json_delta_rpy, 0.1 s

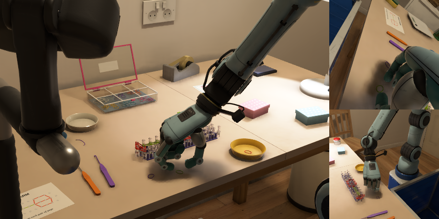R 121 394 7, 1 3 -100, -95 31 0, 14, tips 21 33 128, 21 78 129, 7 52 88, -12 48 79, -25 46 71. Camera -504 -392 622, 54 74 -41, 82 -57 4

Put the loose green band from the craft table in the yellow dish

{"arm": {"position": {"x": 0.4, "y": -0.9, "z": -2.7}, "rotation": {"roll": -0.2, "pitch": 0.2, "yaw": 0.0}}}
